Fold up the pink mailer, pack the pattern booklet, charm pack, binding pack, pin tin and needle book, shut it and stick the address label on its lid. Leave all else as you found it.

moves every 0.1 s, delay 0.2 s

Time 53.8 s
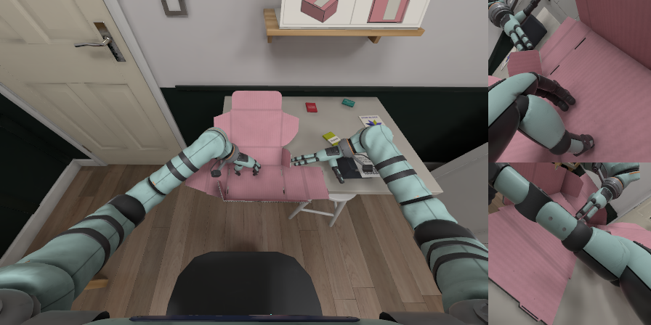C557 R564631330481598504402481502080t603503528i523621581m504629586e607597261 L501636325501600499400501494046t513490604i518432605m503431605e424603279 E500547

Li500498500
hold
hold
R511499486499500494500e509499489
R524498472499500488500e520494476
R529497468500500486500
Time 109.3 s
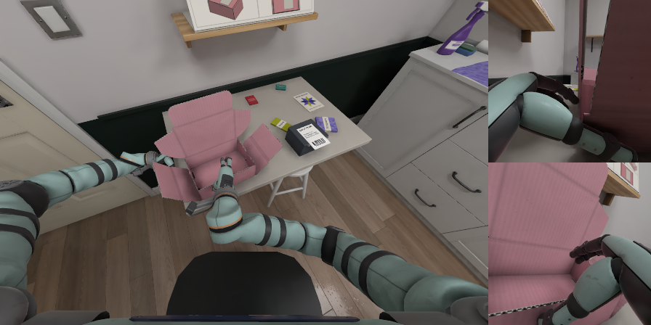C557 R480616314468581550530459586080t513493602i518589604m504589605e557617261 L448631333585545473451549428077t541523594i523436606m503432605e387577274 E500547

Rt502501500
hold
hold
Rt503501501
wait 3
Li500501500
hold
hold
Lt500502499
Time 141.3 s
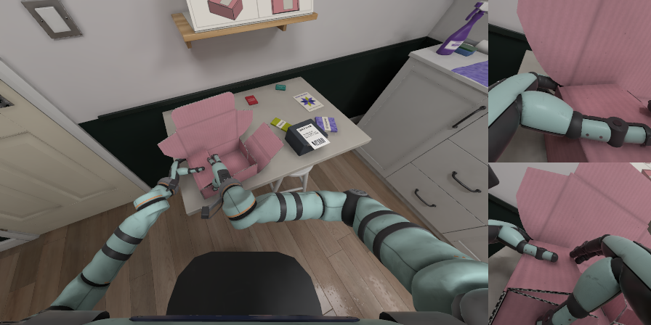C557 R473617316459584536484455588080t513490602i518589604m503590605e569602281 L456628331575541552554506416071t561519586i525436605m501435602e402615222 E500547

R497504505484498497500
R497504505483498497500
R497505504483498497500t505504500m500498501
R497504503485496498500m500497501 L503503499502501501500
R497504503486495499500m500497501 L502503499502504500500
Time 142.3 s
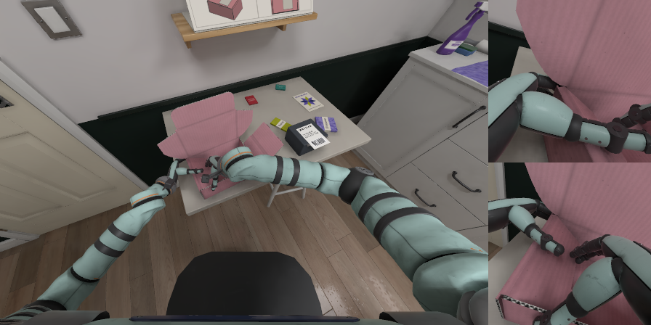C557 R471624317467592480467508594080t515489602i518589604m503590605e567591291 L456628330580540545548504412075t558522586i526435605m501434602e396612225 E500547

R496502501488493499500 L499502499501505500500t493500504i499504500
R496502500490493499500t500505501m500501500 L499502499500504499500t494499504i499505500m500502500
R496502499492493500500m500501499 L500501500500503499500t495499503
R496502499493493500500i501497501 L500501500500502499500
R497501499493493500500t499505501 L500501499499502499500
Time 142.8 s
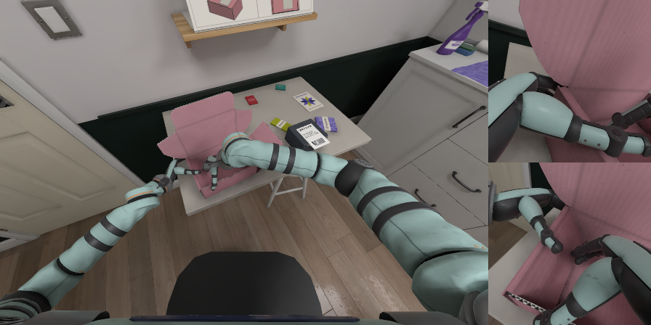C557 R469625316472587458455527585080t515490602i517591603m503589606e565587294 L456628330584539538540502409076t555522588i526433606m501434602e389606229 E500547

R497501500495495500500i501496501
R498500500 L501501499
Rt498505501i502496501
Ri502496501
Rt497504501i502494502
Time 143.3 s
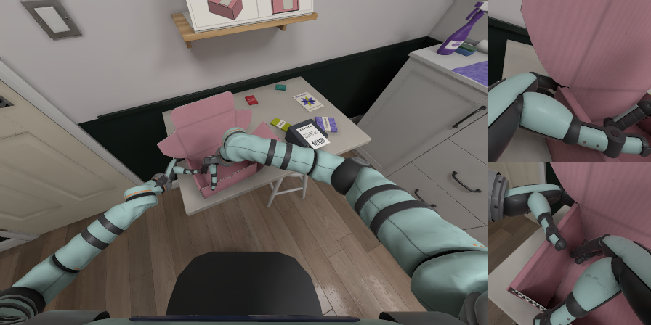C557 R468626315476583450449533579080t515490602i517589604m503589605e563586294 L455628330585539536539501408076t554522588i526433606m501434602e387604231 E500547

Ri501493502
Ri501492502
hold
Rt497505500i500494501
Ri500495501
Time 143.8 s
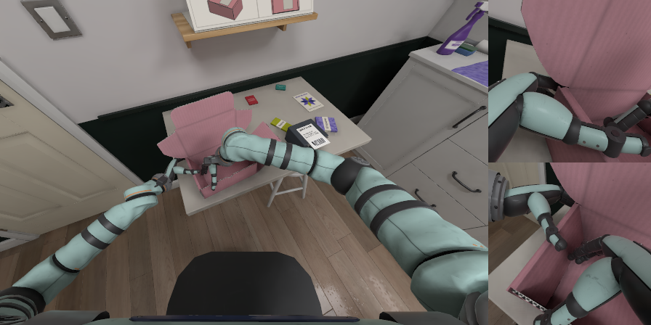C557 R468626315476583450449533579080t515490602i518582606m503589605e563586295 L455628330585539536539501408076t554522588i526433606m501434602e387604231 E500547

hold
Rt497504501
hold
Rt497504501
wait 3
Rt496505500i501499500
hold
Ri501500500
Rt496504501
hold
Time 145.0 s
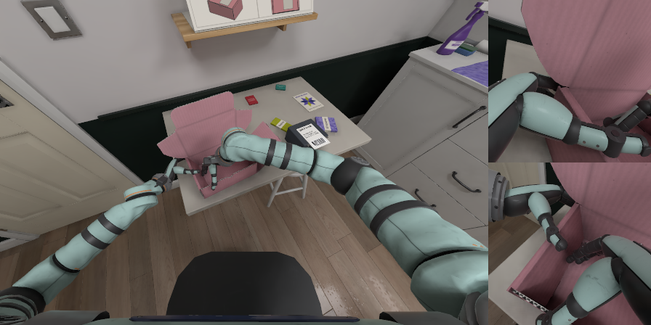C557 R468626315476583450449533579079t513491602i517578606m503589605e563586295 L455628330585538536539501408076t554522588i526433606m501434602e387604231 E500547

hold
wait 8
R497500499500492500500t497504500 L502501499499500500500
R494500497500484500500 L502501499498500499500
R494499496501483501500
R495499496502485502500
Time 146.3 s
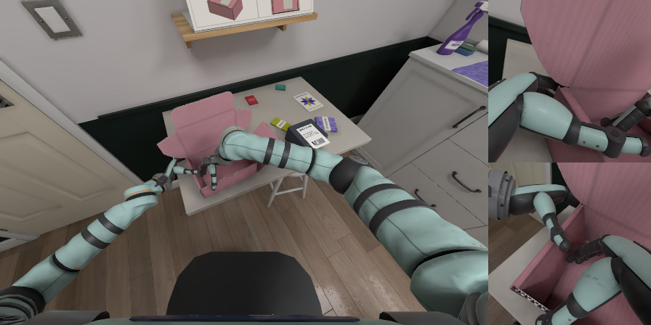C557 R467626315480583448443533575080t513491602i517579606m503589605e562585295 L455628330585539536539499408076t554522588i526433606m501434602e387604231 E500547

R495499496501487502500 L502500499
R495500495500488502500i503499500
R495500495t494504501i505498501
R496500497499496501500i506496501
Rt493505501i506497502
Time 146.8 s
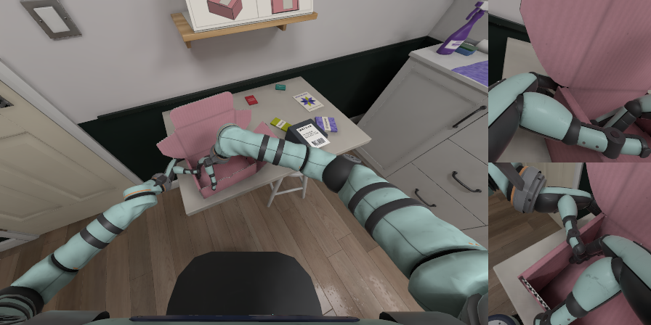C557 R465626313490584447428530562080t515491602i513580605m503589605e558584295 L455627330585538535539499408076t553522589i526434606m501434602e387604231 E500547

R498500497i507498501
Ri507499500
Rt492505500i508500500
Ri508500500
Ri507499501
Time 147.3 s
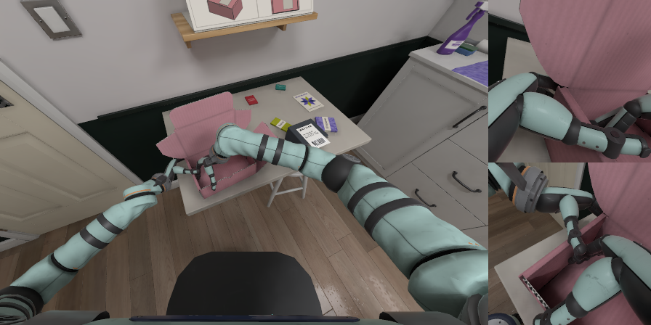C557 R465626313491584447427531561080t515490602i514579606m503589605e557584295 L455627330585538535539498408076t553522589i526434606m501434602e387604231 E500547

Rt491504500i507499501
Ri508499501
Ri508501500
Rt490505500i509502500
hold
Ri510503499
Rt490505500
Rt489505499i510504499
Ri510502500
Ri510501500
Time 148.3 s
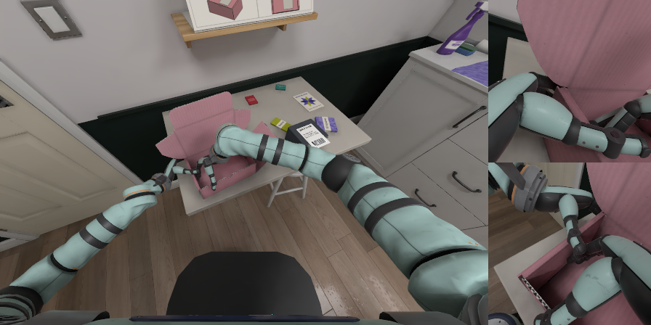C557 R465626313491584447427531562080t515490602i516578606m503589605e557584295 L455627330585538535539498408076t553522589i526434606m501434602e386603231 E500547

Rt489504500
Rt490504500i509502500
Rt489505500
hold
Rt489506500i509503499
Ri509504499
hold
Rt489506500i509502500
Ri509502500
Ri509503500
Ri509504499
Ri509505499
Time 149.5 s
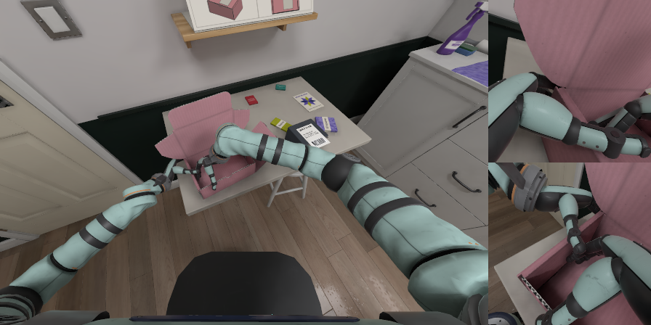C557 R465626313492584447428532562080t513491602i518578607m503589605e557584296 L455627330585538535539498408076t554522588i526434606m501434602e386603231 E500547

hold
hold
Ri509505498
Ri509506498
Rt489505500i509505499
Ri509505499
hold
hold
Ri509504499
hold
Ri509503500
hold
Ri509502500
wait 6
Ri508502499
hold
Ri508502500
hold
Ri508501500
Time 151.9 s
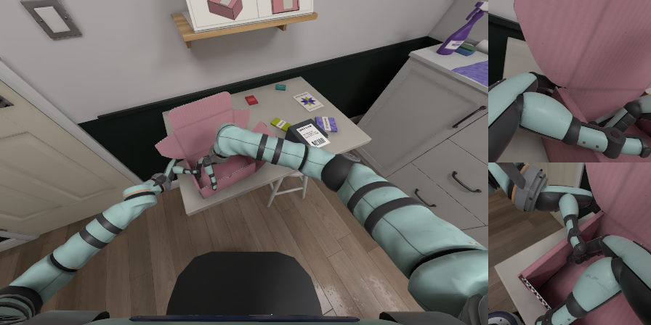C557 R465626313492584447428532561080t513490602i517579606m503589605e557584296 L455627330585538535539498408076t554522588i526434606m501434602e386603231 E500547

Ri508501500
hold
R497500497499496503500
R496501496497494504500
R496501496496493503500 L503501500502500502500
R497502496496494501500 L503502500505502504500
R496503495497494500500 L503503499508504505500
R496504495497494499500 L503503499509504506500t494501503i499505500m500501500
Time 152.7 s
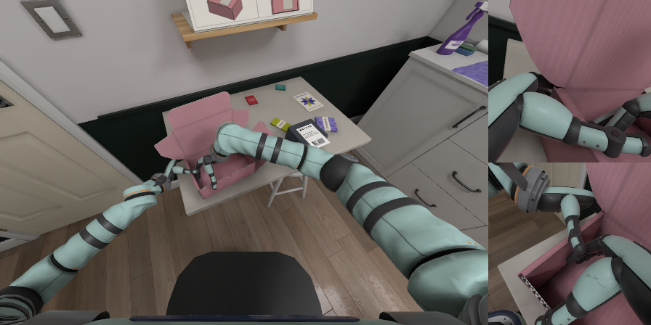C557 R465626313493583444426533558080t513490602i518578606m503589605e556584296 L455628330585539535538500408076t555522588i526434606m501434602e386603231 E500547

R496504496496495499500 L503504499509503507500i500504500
R496504496496495499500 L503505499509502507500t490503504m500499500
R496504496496495498500 L503506498510501507500t490501506i500507500m500501500
R496504496496495498500t489506500i507503500 L503507498511500507500
R496504496496495499500 L504507498509500506500
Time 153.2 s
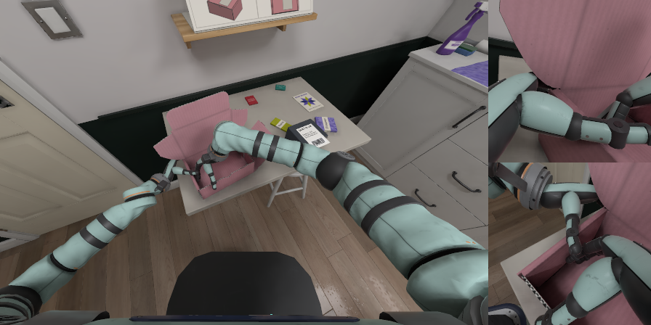C557 R465626313498581441426538555080t513490602i518577606m503589605e553583297 L454628330583543536532516407074t564520583i525432606m501434602e386603231 E500547

R496503496497496500500 L504507498507500504500
hold
Ri507505499
Rt489508500
Ri508506499
Ri508507499
hold
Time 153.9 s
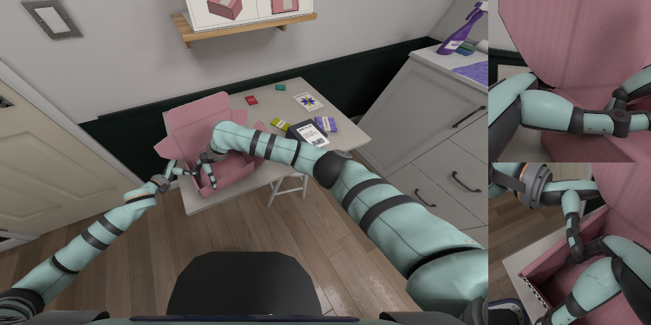C557 R465627313501580439426541553080t513489602i517577606m503589605e551581297 L454628330582544537530522407069t569515582i526431606m501436602e387604230 E500547

hold
Ri508508498
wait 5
Rt490506500
hold
Rt491506500
Ri507507499
hold
Rt492506500i507506499
hold
hold
Rt493506500
Ri507506500
Ri507505500
Rt493505500
hold
Ri507506499
hold
Ri507507499
hold
hold
Rt493505501
Ri507508499
R498501497499499500500
R501500497502504501500
R503499497504509502500i507508498
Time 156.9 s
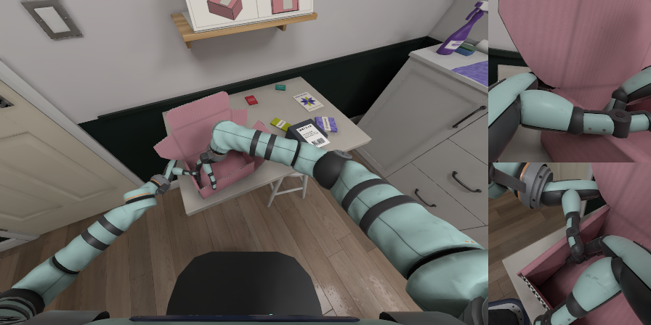C557 R465627313500580439426541553080t514489602i517576607m503589605e551582297 L454628330582544537530522407069t569515582i526431606m501436602e387604230 E500547

R505499498505511503500i505507498
R506498498506512503500i504506498
R508498498506512503500i502502500
R508497499506511502500t499501499i495504499 L504505499502499501500
R505497499505508501500t501500499i494504499 L501504501496498496500
